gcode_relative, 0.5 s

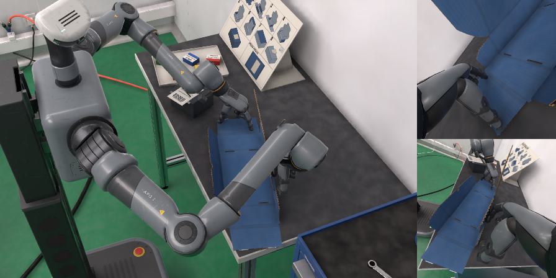R 527 -313 165, -22 -8 -97, 33 93 -16, 29, tips 17 15 108, 27 77 110, 6 44 75, -13 40 67. L 572 105 15, 2 -2 -100, -83 56 -2, 70, tips 17 13 122, 29 -101 125, 6 -44 75, -13 -40 67. Base. Camera 49 -1138 1271, 23 67 -70, 94 -34 -2

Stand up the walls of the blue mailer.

T1 G91 G1 X-42.3 Y22.5 Z-40.6 A-0.6 B-4.3 C4.8 S29.0
T2 G91 G1 X0.0 Y0.0 Z0.0 A0.0 B0.0 C0.0 S54.4
T2 M100 (thumb) 0.0 -1.0 -0.1
